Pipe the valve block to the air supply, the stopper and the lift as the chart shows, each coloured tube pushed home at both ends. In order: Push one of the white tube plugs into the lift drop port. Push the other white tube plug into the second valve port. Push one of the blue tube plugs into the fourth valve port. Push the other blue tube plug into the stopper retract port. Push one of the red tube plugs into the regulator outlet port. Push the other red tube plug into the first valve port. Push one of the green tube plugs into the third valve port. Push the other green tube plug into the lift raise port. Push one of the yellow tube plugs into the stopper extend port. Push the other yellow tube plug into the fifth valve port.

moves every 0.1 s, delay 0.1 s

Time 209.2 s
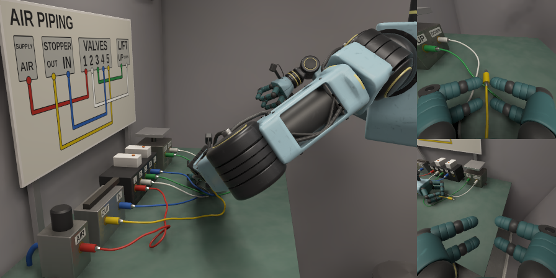C515 R548554565420557482478500598022t519481609i519519609m481519609r481481609e649560541 L505592498504541591600500496006t519511609i519488609m481489609r481511609e518544377

Lt500495500i500505500m500505500r500495500
Lt500495500i500505500m500505500r500495500
Lt500495500i500505500m500505500r500494500
Lt500494499i500505499m500501499r500499498
Li500506499r500499498
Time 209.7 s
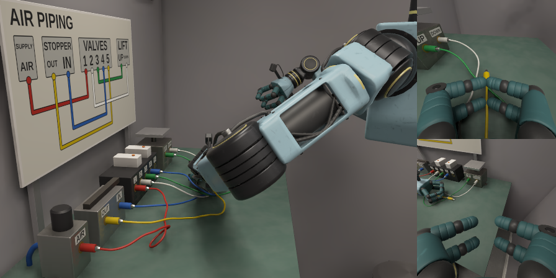C515 R548554565420557482478500598022t519481609i519519609m481519609r481481609e649560541 L505592498504541591600500496000t519505611i519493611m481492611r481508611e518544377

Li500507498
Lt500497496i500505495m500505496r500494496
Lt500494494i500509491m500510494r500490493
L501495499t500491491i500513487m500514490r500486489
L501488499t500490492i500514488m500514490r500485489
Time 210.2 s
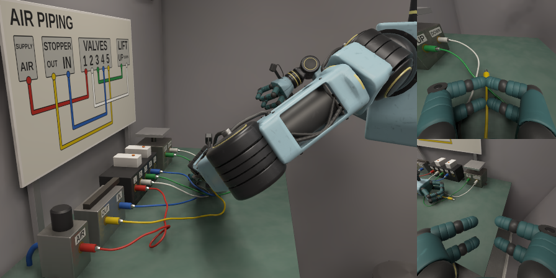C515 R548554565420557482478500598022t519481609i519519609m481519609r481481609e649560541 L505592498504541591600500496000t519504610i519493610m481493609r481507610e518544377

L507481502m500513490r500486489
L517477507500501500500t500491493
L529480512500502500500
L538489516500503500500
L539501515
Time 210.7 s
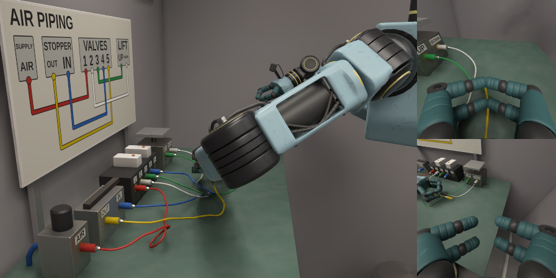C515 R548554565420557482478500598022t519481609i519519609m481519609r481481609e649560541 L509585500505541591600500495000t519504609i519494610m481494609r481506609e515540378

L532512510
L521518504501501500500
L512518499
L505515497
hold
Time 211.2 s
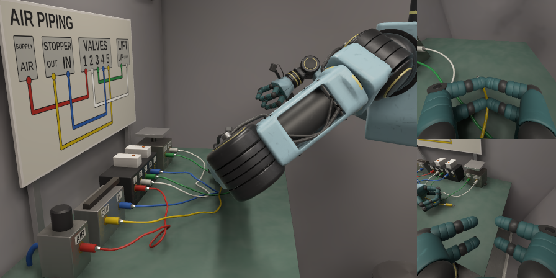C515 R548554566420557482478500598022t519481609i519519609m481519609r481481609e649560541 L519589504507540591600500493000t519504609i519494610m481494609r481506609e518546380

hold
hold
hold
hold
hold
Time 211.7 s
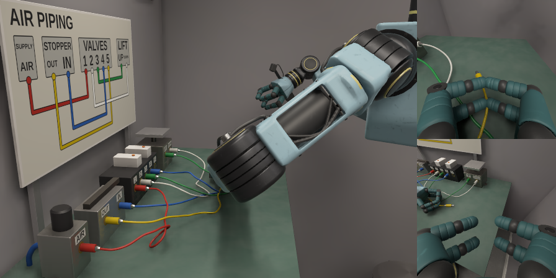C515 R548554566420557482478500598022t519481609i519519609m481519609r481481609e649560541 L519592503507540591600500492000t519504609i519494610m481494609r481506609e518546380

hold
hold
Lm500512490
Lt500496495i500508492m500507493r500492492
Lt500506498i500497497m500497498r500503497
Lt500513499i500489499m500488500r500511499
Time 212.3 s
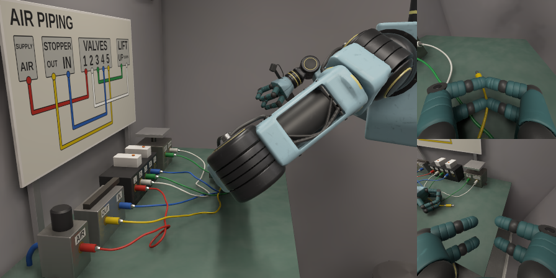C515 R548554566420557482478500598022t519481609i519519609m481519609r481481609e649560541 L519592503507540591600500492000t519504609i519494609m481494609r481506609e518546380

Li500488500m500487500r500513500
Lt500510501i500490501m500488501r500512501
Lm500495501r500506501
Lr500502500
hold
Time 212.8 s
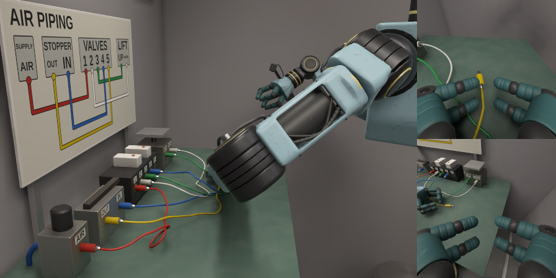C515 R548554566420557482478500598022t519481609i519519609m481519609r481481609e649560541 L519592503507540591600500492020t519518609i519482609m481480609r481520609e518546380

Lr500499500
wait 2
L502498504500498500500
L500498507500494500500
L499497511500490500500
L495497512500486500500
L494497512500485501500
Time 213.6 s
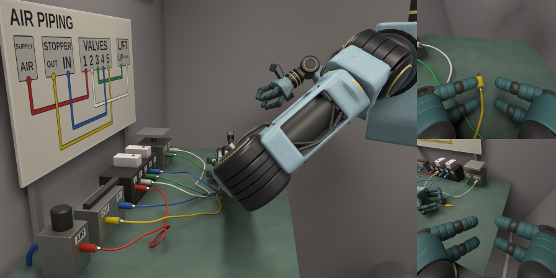C515 R548554566420557482478500598022t519481609i519519609m481519609r481481609e649560541 L519591506502540591600500498022t519519609i519481609m481481609r481519609e524554381

L493497511500485500500
L494497508500487500500
L496498506500490500500
L497498504500493501500
hold
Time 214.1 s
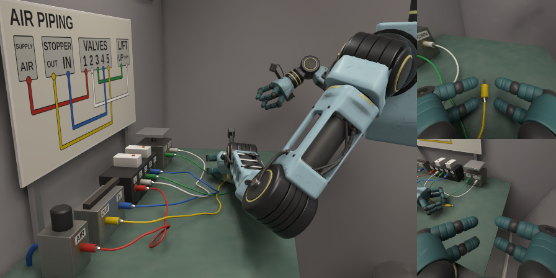C515 R548554566420557482478500598022t519481609i519519609m481519609r481481609e649560541 L517590509488541591599499514022t519519609i519481609m481481609r481519609e534565384

hold
hold
L501499499500499500500
Le498499501
hold
